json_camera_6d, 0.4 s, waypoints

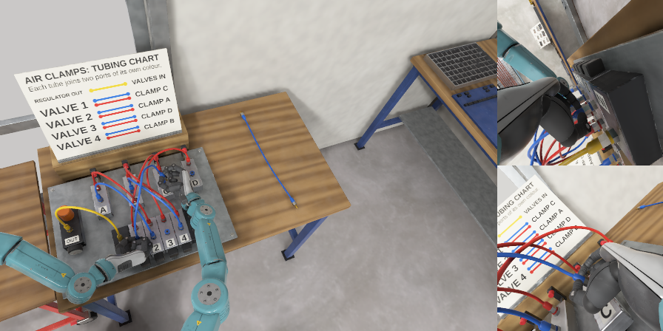R -301 31 1130, -96 -22 17, 28 -76 59, 2, tips 17 34 106, 19 57 107, 7 45 62. L -344 219 1039, -5 -62 78, -99 -8 -13, 0, tips 19 -36 106, 18 -58 108, 7 -45 63. Base. Camera 1125, 12 -49 -86
{"right": {"position": [-0.301, 0.031, 1.130], "rotation": [0.002, -0.610, -0.793, 0.281, -0.760, 0.585], "gripper": 0.002, "thumb": [0.017, 0.034, 0.106], "index": [0.019, 0.057, 0.107], "middle": [0.007, 0.045, 0.062]}, "left": {"position": [-0.344, 0.219, 1.039], "rotation": [-0.147, 0.778, 0.610, -0.988, -0.083, -0.132], "gripper": 0.000, "thumb": [0.019, -0.036, 0.106], "index": [0.018, -0.058, 0.108], "middle": [0.007, -0.045, 0.063]}, "base": [0.000, 0.000, 0.000]}

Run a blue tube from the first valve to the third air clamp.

{"right": {"position": [-0.307, 0.031, 1.132], "rotation": [0.001, -0.609, -0.793, 0.281, -0.761, 0.585], "gripper": 0.001, "thumb": [0.017, 0.042, 0.103], "index": [0.021, 0.048, 0.101], "middle": [0.007, 0.045, 0.063]}, "left": {"position": [-0.345, 0.220, 1.040], "rotation": [-0.144, 0.781, 0.608, -0.988, -0.082, -0.128], "gripper": 0.000, "thumb": [0.020, -0.054, 0.096], "index": [0.023, -0.039, 0.095], "middle": [0.007, -0.045, 0.063]}, "base": [0.000, 0.000, -0.001]}
